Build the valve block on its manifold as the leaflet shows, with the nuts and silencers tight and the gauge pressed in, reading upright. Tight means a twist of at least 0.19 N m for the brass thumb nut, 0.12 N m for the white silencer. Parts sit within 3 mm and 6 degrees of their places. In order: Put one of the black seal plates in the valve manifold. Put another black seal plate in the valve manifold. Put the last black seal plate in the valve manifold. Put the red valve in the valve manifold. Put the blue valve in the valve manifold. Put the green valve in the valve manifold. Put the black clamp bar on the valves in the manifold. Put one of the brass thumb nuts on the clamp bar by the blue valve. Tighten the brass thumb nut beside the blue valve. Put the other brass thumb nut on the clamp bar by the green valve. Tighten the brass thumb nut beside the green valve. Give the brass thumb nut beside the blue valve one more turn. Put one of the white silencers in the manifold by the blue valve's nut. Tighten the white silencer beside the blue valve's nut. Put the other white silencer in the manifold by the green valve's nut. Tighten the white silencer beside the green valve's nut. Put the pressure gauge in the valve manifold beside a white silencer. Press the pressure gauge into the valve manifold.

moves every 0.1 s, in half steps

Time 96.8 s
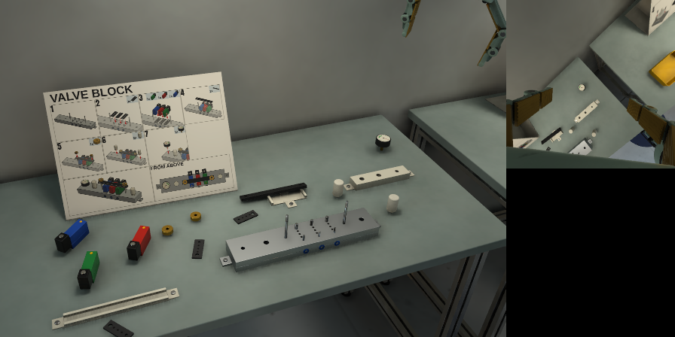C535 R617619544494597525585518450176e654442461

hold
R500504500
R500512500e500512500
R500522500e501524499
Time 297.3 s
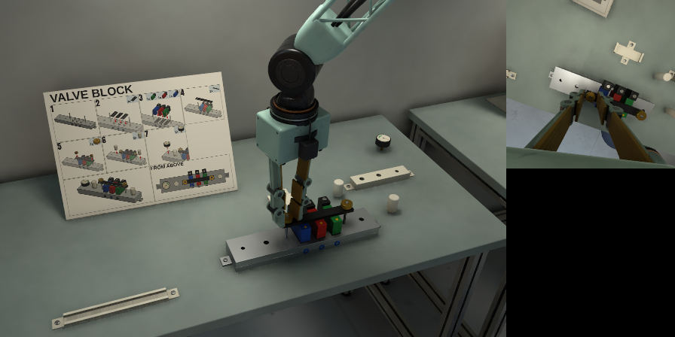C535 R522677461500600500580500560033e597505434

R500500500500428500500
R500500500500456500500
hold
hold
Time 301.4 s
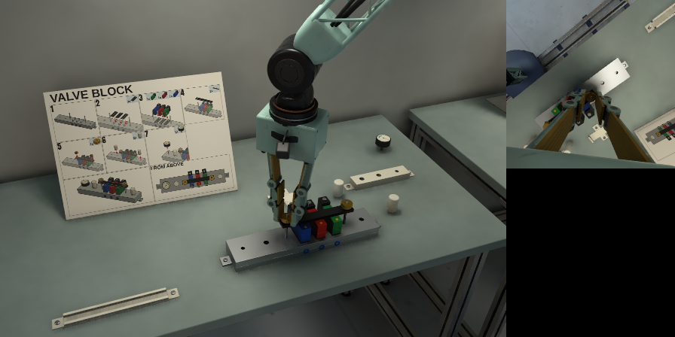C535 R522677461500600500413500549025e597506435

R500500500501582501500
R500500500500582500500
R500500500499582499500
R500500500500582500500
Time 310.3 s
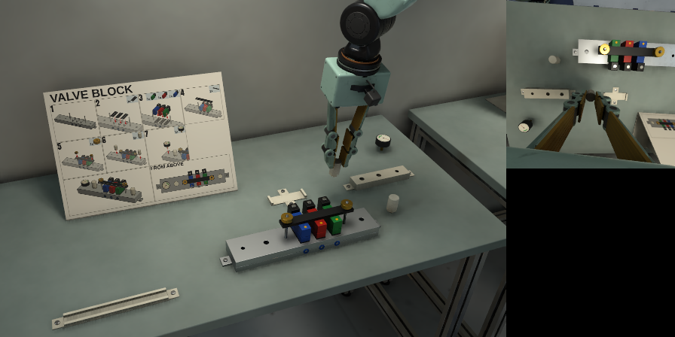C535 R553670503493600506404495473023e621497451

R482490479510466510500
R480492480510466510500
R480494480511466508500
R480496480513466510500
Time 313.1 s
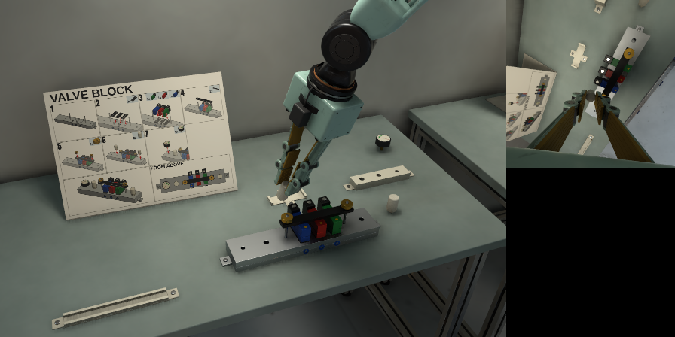C535 R522662469476596510559523423023e617494431

R480496477501466487500
R480496477500466486500
R482498479500466486500
R480498480500466486500
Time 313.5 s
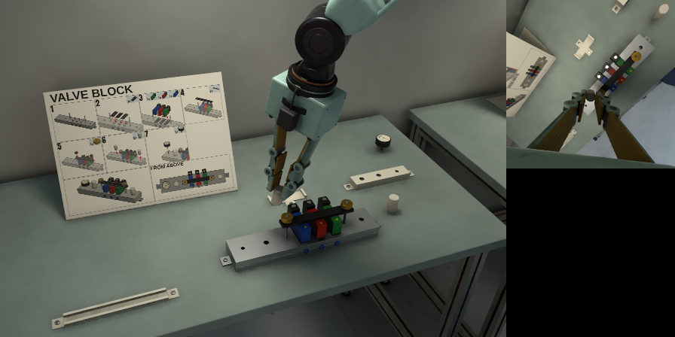C535 R518661465484599506579516442023e612496430

R480500477497466486500
R482504479497466486500
R482510482497466486500
R482520479497466486500
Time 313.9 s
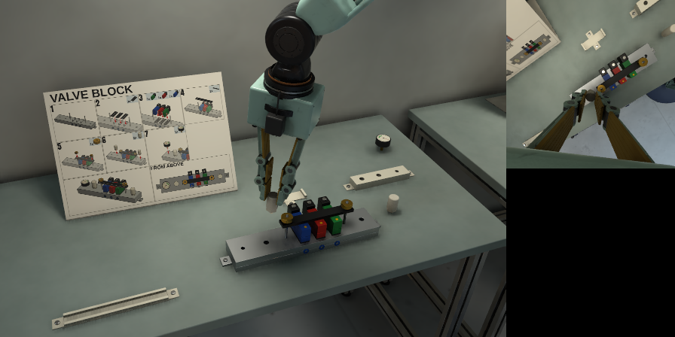C535 R514663460495600502593506464023e604500431

R483534480497468489500
R486550486497478492500
R493564493499488496500
R497560497
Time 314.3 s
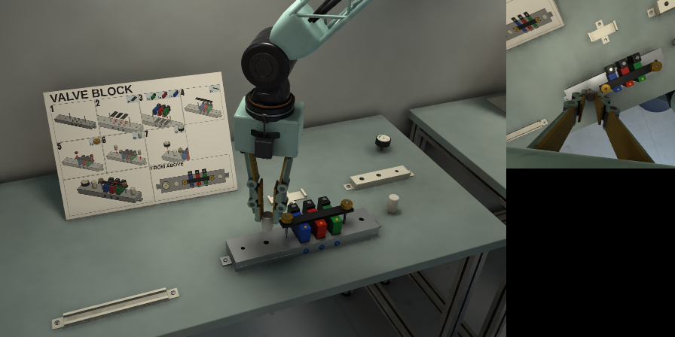C535 R511674457502600500598498479023e593508432

R501540499500498503500
R500520500
R500508500
R500502500
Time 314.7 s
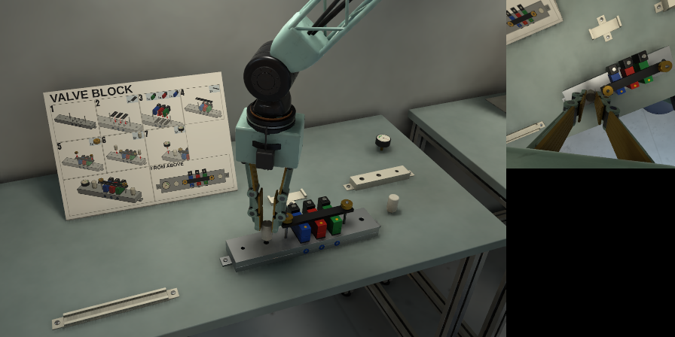C535 R511679457500600500598500479023e590510433

hold
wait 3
R500502500
R500504500
R500508500
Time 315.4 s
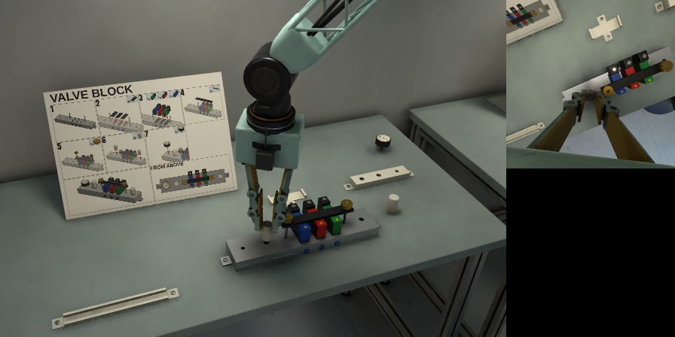C535 R511679457500600500598500479023e590510433

R500510500
R500512500
R500510500
R500508500
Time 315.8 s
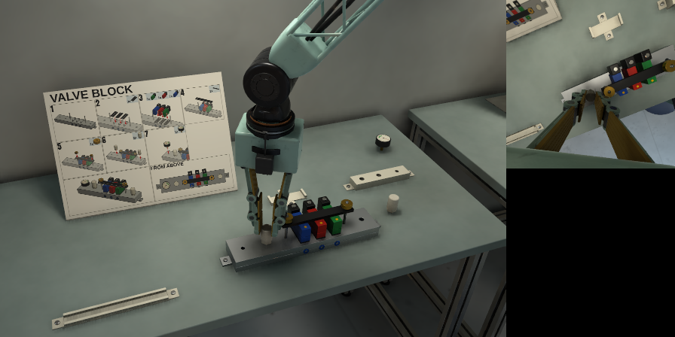C535 R511681457500600500598500479023e588511433

hold
hold
R501504501500536500500
R501504501500570500500
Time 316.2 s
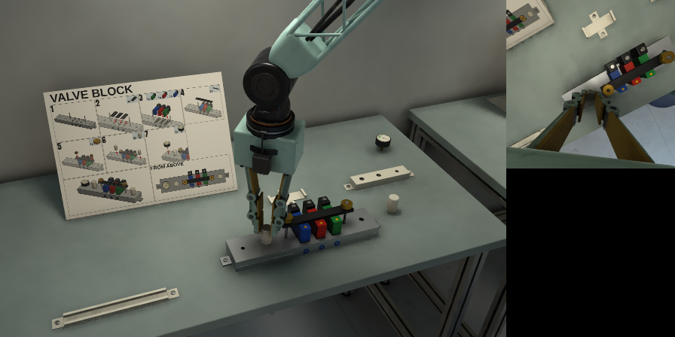C535 R511681457500600500592500462023e588511433

R501504501500580500500
R503504500500580500500
R503504500500582500500
R503504500500582500500
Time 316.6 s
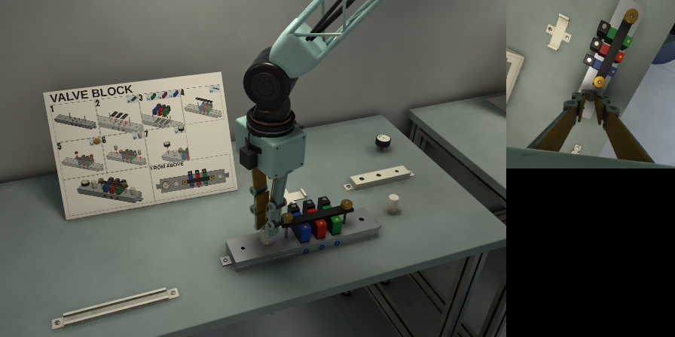C535 R511681457500600500560500420023e588511434

R503504500500582500500
R503504500500582500500
R503504500500580500500
R503504500500580500500
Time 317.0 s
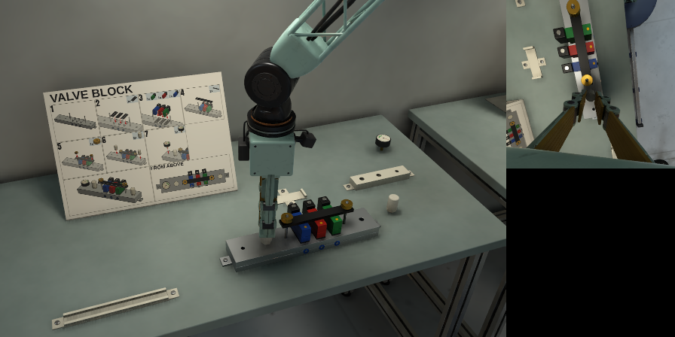C535 R511681457499600500495500400023e589511434

R501504499500582500500
R501504499500582500500
R501504499499580499510
R501504499499554499505
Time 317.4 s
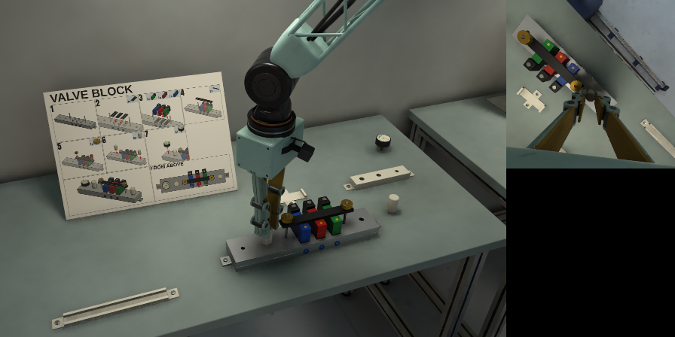C535 R511682457500600500440500420027e589511433

hold
hold
R501498501500498500500
R500498500500472500500
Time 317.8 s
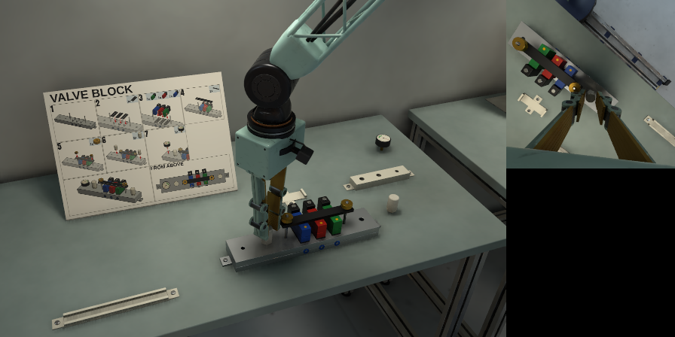C535 R511682457500600500437500422029e588511434

R500500500500440500500
R499500501500424500500
R500500500500420500500
R500500500500418500500
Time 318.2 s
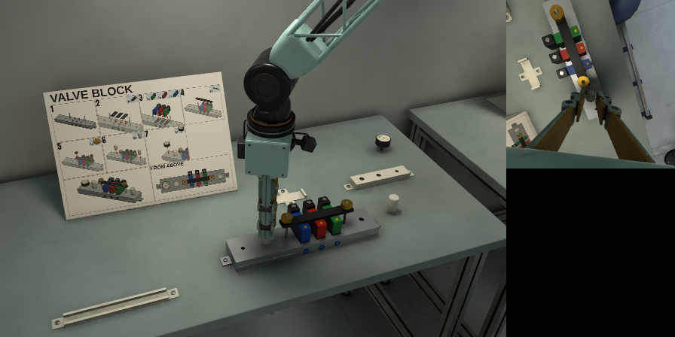C535 R511682457500600500493500400029e588511434

R500500500500420500500
R500500500500420500500
R500500500500420500500
R500500500500420500500
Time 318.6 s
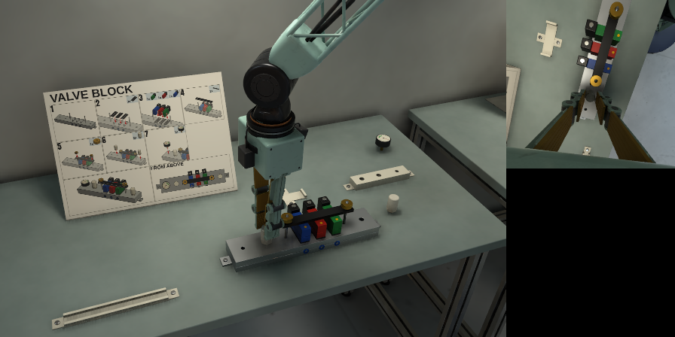C535 R511682457500600500552500415029e588511434

R500500500500420500500
R500500500500420500500
R500500500500420500500
R500500500500422500500
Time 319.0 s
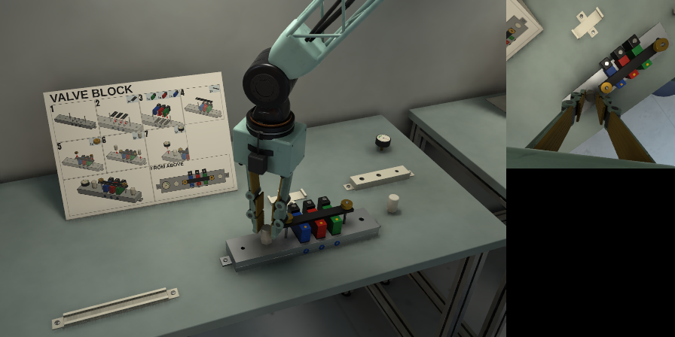C535 R511682457500600500589499454029e588511434

R500500500500442500500
R500500500500474500500
hold
R500500500500502500471
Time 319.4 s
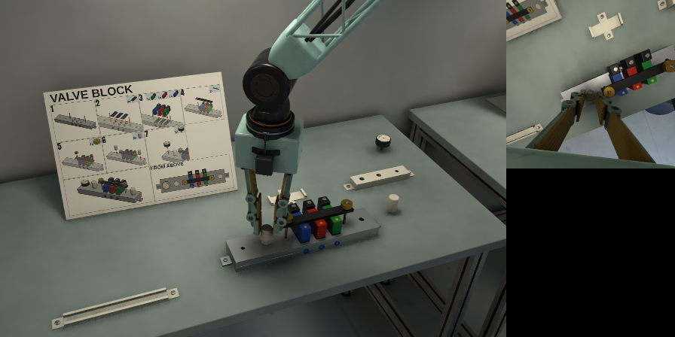C535 R511682457501600500598499479029e588511433

hold
hold
hold
hold
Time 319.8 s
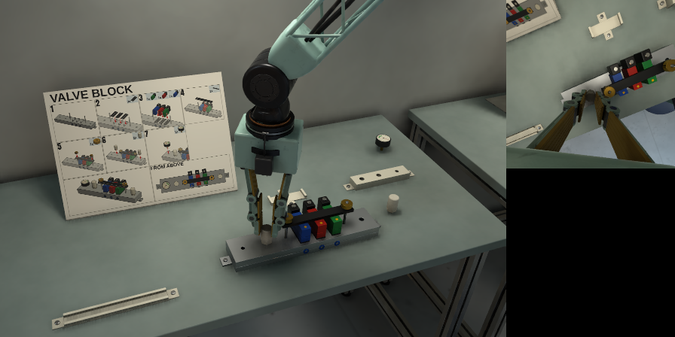C535 R511682457500600500598500479023e588512433

R500500500500520500500
R500500500500554500500
R500500500500576500500
R501498499500580500500
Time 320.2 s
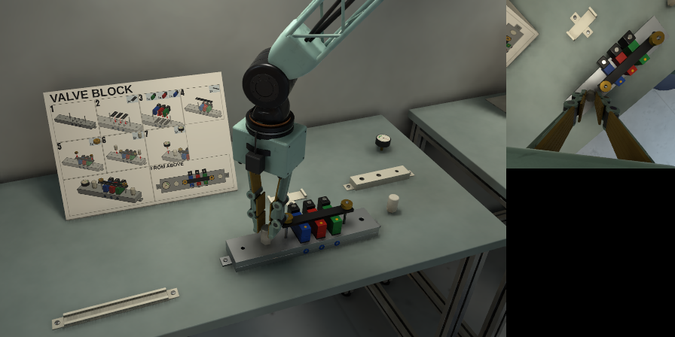C535 R511682457500600500580499440023e588512434

R501498499500580500500
R501498499500580500500
R501498499500580500500
R501498499500580500500
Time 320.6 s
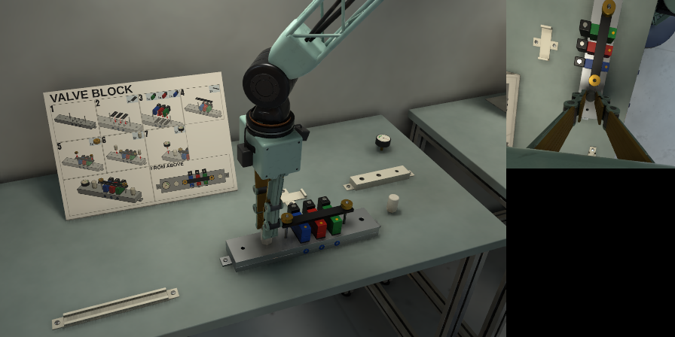C535 R511682457500600500530500405023e588512434

R501498499500580500500
R501498499500580500500
R501498499500580500500
R501498499500580500500
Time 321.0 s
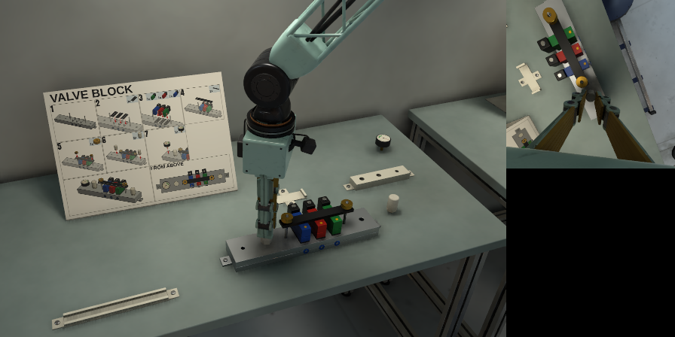C535 R511682457500600500477499403023e588511434

R501498499500580500500
R501498499500564500510
R501498499500532500505
hold
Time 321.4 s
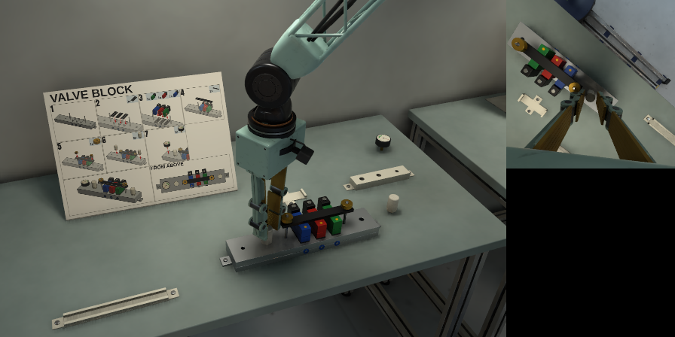C535 R511682457499600500437499423032e589511434

hold
R501500501501484499500
R501500501501452499500
R500500500500426500500
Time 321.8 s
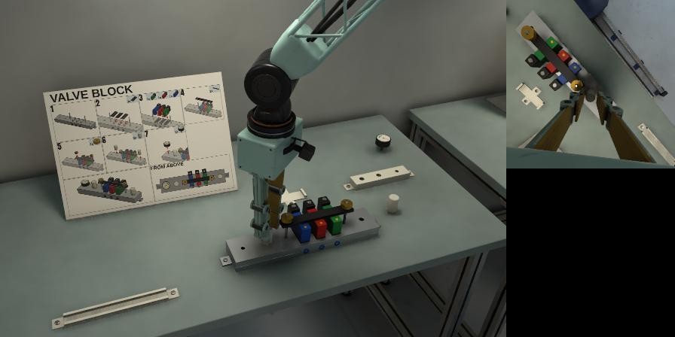C535 R511682457500600500457500410033e589511433

R500500500500418500500
R500500500500420500500
R500500500500420500500
R500500500500420500500
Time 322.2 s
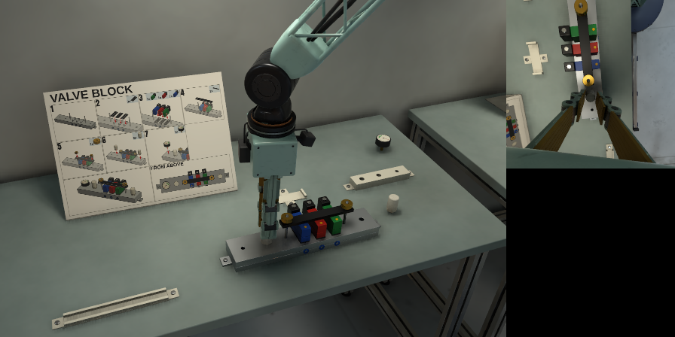C535 R511682457500600500518500402029e589511433

R500500500500422500500
R500502500500420500500
R500500500500420500500
R500500500500420500500
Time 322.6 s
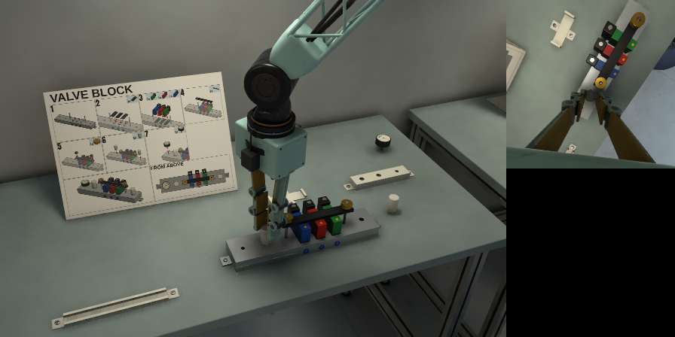C535 R511682457500600500572500430029e588511434

R500500500500420500500
R500502500500420500500
R500500500500430500500
R500500500500462500500
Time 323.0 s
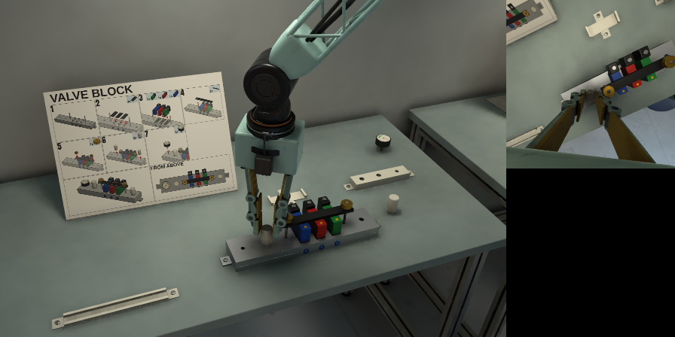C535 R511682457500600500598500478029e588511434

R500500500500490500500
hold
R500500500500500500471
hold
hold
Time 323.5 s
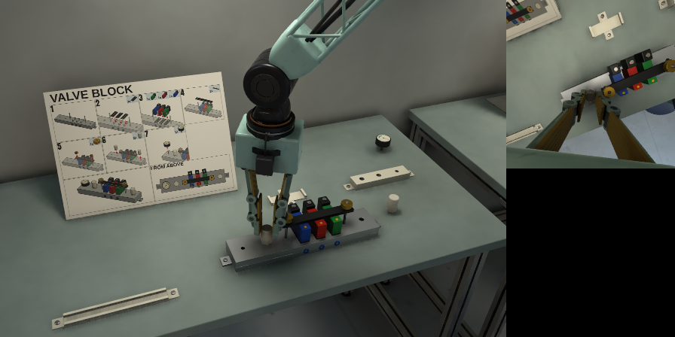C535 R511682457500600500598500479024e588511434

hold
hold
hold
R501498501500512500500
R501498501500542500500
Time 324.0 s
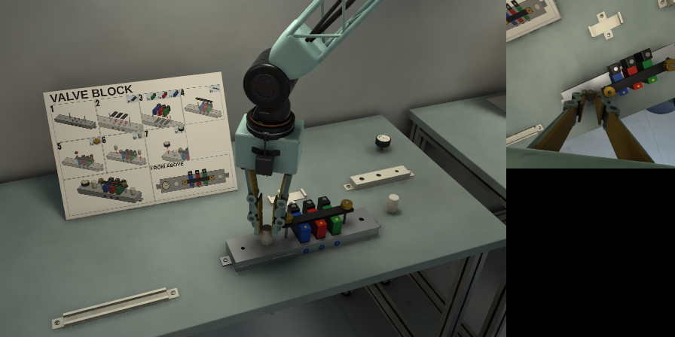C535 R511682457500600500597500476023e588511434

R500498500500570500500
R500498500500580500500
R500498500500580500500
R501498501500580500500
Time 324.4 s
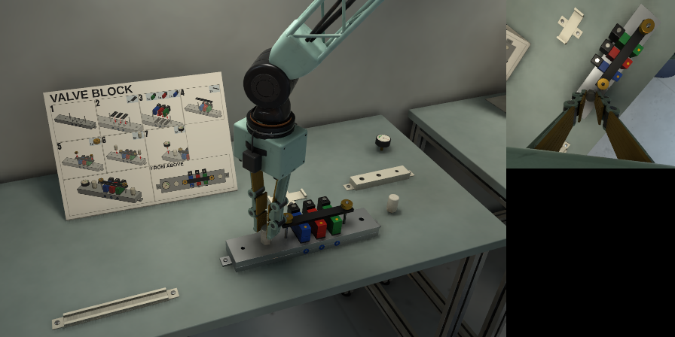C535 R511682457500600500574500433023e588511434

R503498500500580500500
R503498500500580500500
R501498499500580500500
R501498499499580499500
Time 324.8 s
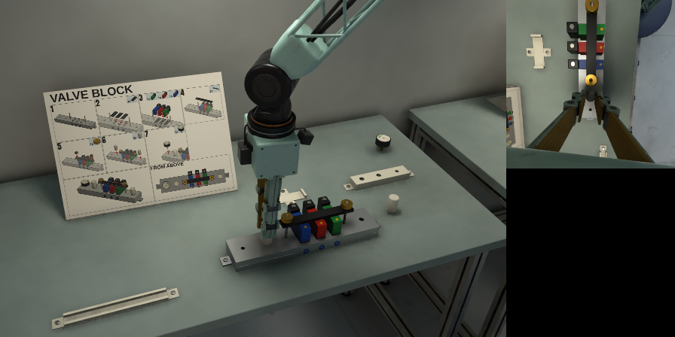C535 R511682457499600500514500401023e588511434

R501498499499580499500
R503498500500580500500
R501498499500580500500
R501498499499574499510
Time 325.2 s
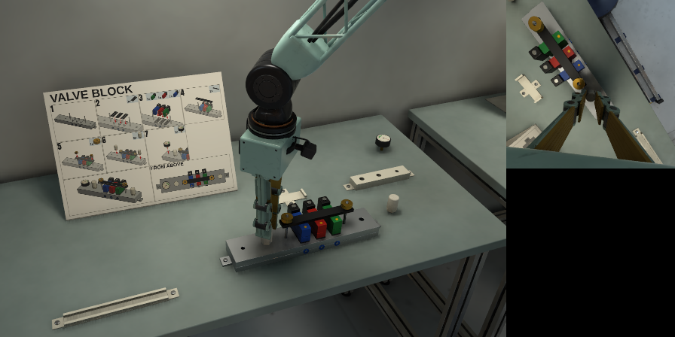C535 R511682457499600500461500408023e589511433

R501498499499546499505
hold
hold
hold
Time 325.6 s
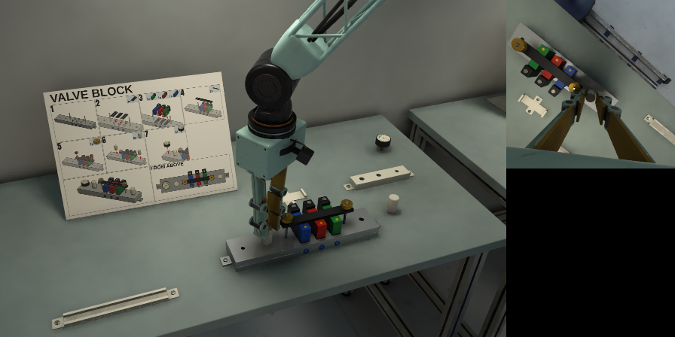C535 R511682457499600500436500423029e589511433

hold
R500500500500466500500
R500500500500430500500
R500500500500418500500
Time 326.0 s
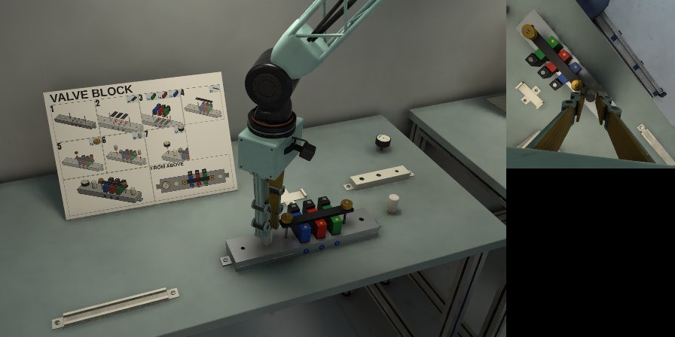C535 R511682457499600500451500413029e589511433

R500500500500420500500
R500500500500420500500
R500500500501420499500
R500500500501420499500
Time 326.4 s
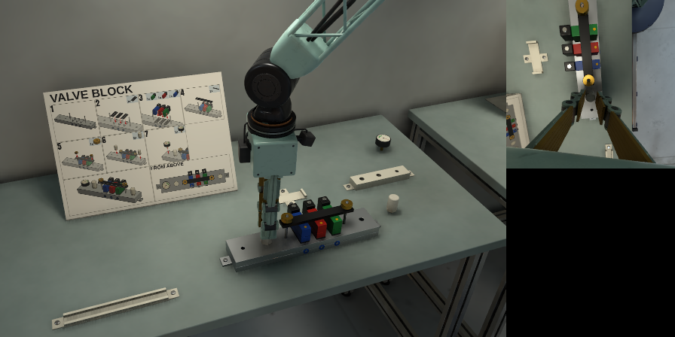C535 R511682457500600500519500402029e588511434

R500500500500420500500
R500500500500420500500
R500500500500420500500
R500500500500420500500
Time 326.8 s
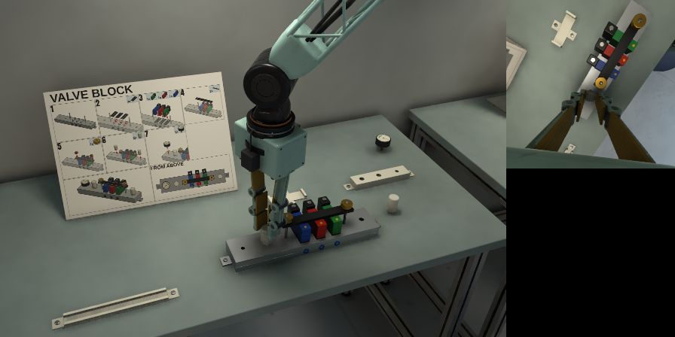C535 R511682457500600500573500431029e588511433

R500500500500420500500
R500500500500422500500
R500500500500448500500
hold
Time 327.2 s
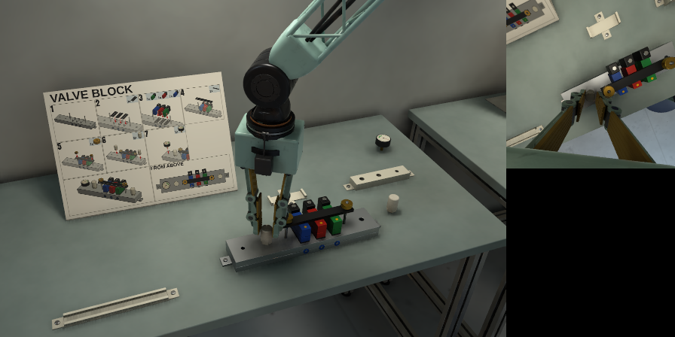C535 R511682457500600500598500478029e588511433

R500500500500498500500
R500500500500500500471
hold
hold
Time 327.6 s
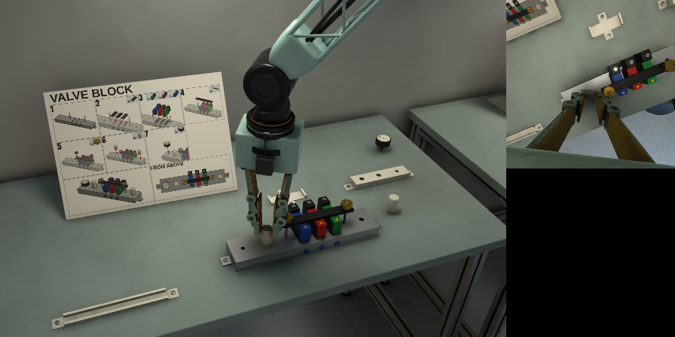C535 R511682457500600500598500479026e588511433

hold
R500500500500504500500
R500500500500528500500
R500500500500560500500
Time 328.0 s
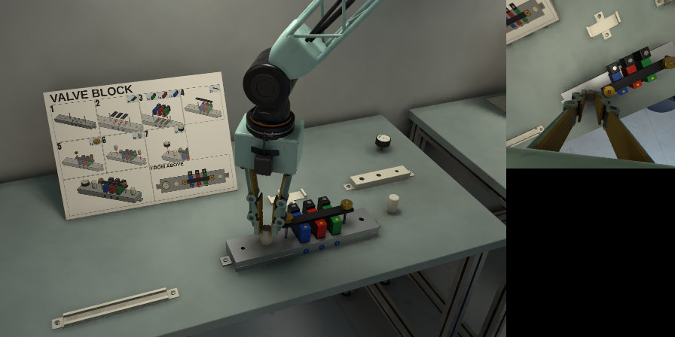C535 R511682457500600500596500471023e588511433

R500500500500578500500
R500500500500580500500
R501500501500580500500
R503500500500580500500
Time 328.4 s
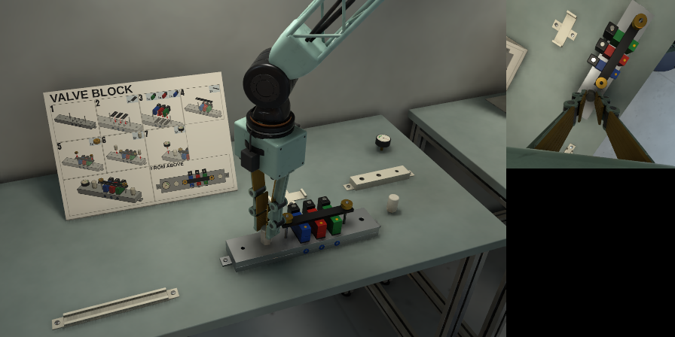C535 R511682457500600500562500421023e588511434

R501500499500580500500
R501500499500580500500
R501500499500580500500
R501500499500580500500
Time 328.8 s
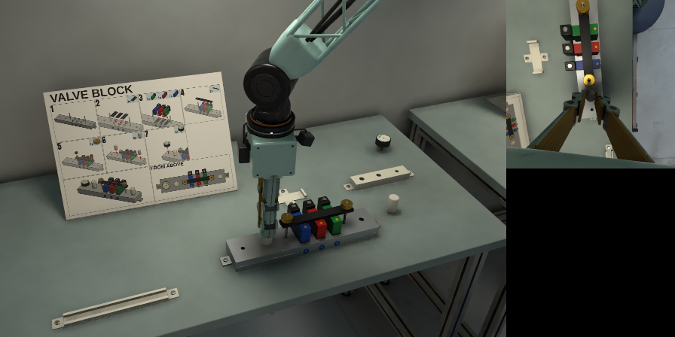C535 R511682457500600500504500400023e588511434

R501500499500580500500
R501500499500580500500
R501500499500580500510
R501500499500558500505
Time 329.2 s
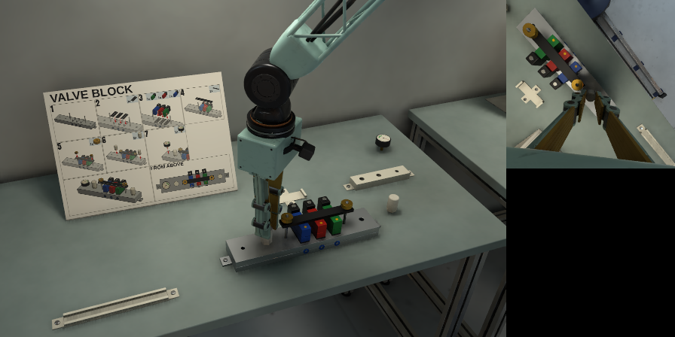C535 R511682457500600500452500412023e588511433

R501500499500524500500
hold
hold
R500500500500478500500
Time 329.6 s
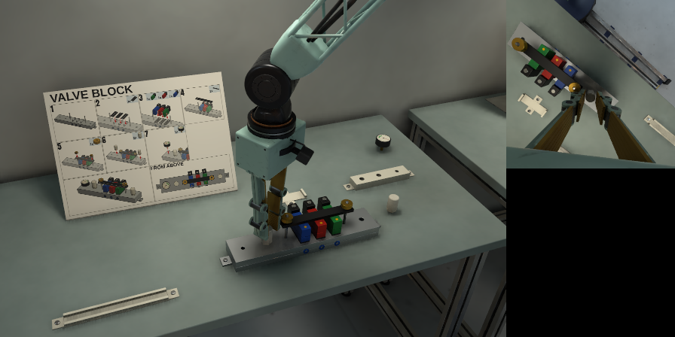C535 R511682457500600500437500422029e588511433

R500500500500446500500
R500500500500424500500
R499500501500420500500
R499500501500420500500
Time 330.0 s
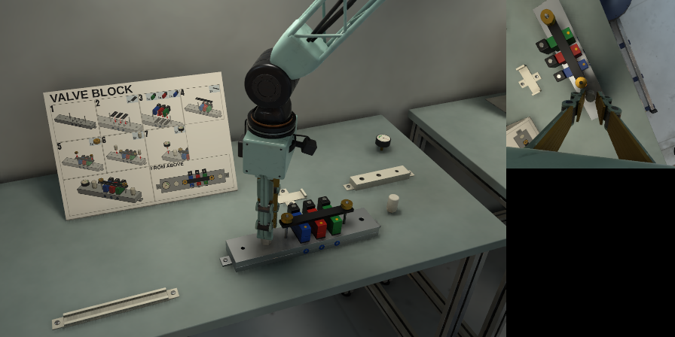C535 R511682457500600500475500403029e588511434

R500500500500420500500
R501500499500420500500
R500500500500420500500
R500500500500420500500
